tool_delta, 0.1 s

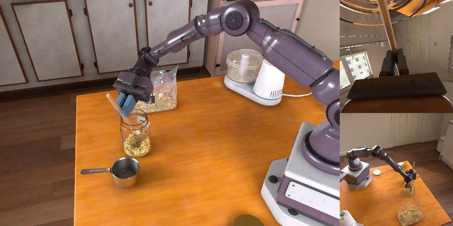R -130 465 603, -37 45 -81, 92 2 -40, 11. Camera 664, 0 62 78, 100 0 0

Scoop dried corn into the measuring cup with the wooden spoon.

R488501505500508500489
